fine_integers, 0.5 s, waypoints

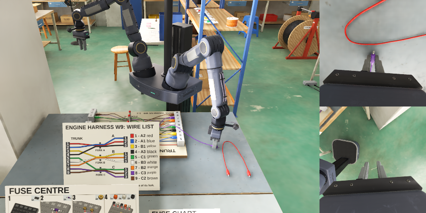R 303 -503 331, 0 0 -100, 26 -97 0, 23. L 214 566 13, 0 0 -100, 92 39 0, 12. Base. Camera 1146 1046 878, -62 -59 -52, -69 72 0
30350,-50324,33120,-31117,-4146,-65,2348,21445,56630,1262,17351,26147,14,1151,0,0,0

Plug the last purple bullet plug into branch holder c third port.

30338,-50369,33106,-31113,-4145,-66,2348,23029,53119,20364,23189,21169,-16,46,-3,7,1
